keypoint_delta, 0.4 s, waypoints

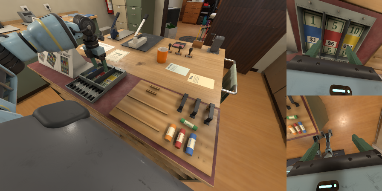R 349 143 -60, 0 100 0, 85 0 -52, 110. L -256 320 506, 0 100 0, 85 0 -52, 79. Base. Head 32 49. Camera 400, 0 75 66, 100 0 0

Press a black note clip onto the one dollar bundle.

R500500500 L584495467489499506509499494 E499500
